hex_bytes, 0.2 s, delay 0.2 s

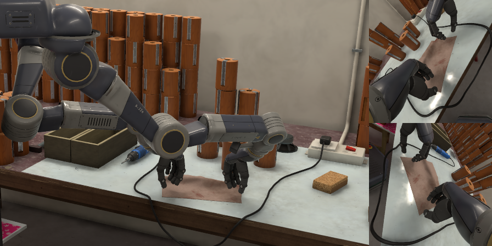R 176 676 1551, 4 100 3, -59 -1 81, 26, tips 15 26 124, 21 68 125, 4 68 125, -12 68 122, -28 70 109. L -15 677 1567, 0 100 0, -77 0 -64, 27, tips 15 -26 124, 21 -68 125, 4 -68 126, -12 -68 122, -28 -71 109. Camera 718, 1 30 95, 100 -4 0

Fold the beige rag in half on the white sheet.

7FE803892800800800B868008008008008008008008008008008008008008008008007FE893800800800B79800800800800800800800800800800800800800800800
